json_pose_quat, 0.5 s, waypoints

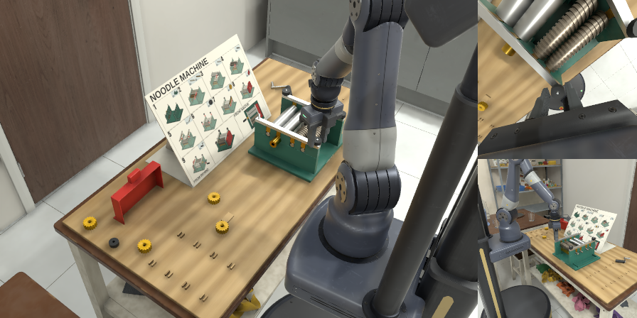R 259 -254 904, 0 0 -100, -52 -86 0, 32. Base. Camera -36 744 1791, 35 -64 -69, -87 -49 1
{"arm": {"position": [0.259, -0.254, 0.904], "rotation": [0.000, -0.964, 0.268, 0.001], "gripper": 0.032}, "base": [0.000, 0.000, 0.000]}

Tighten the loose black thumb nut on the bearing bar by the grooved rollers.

{"arm": {"rotation": [0.001, -0.957, -0.288, 0.000]}}
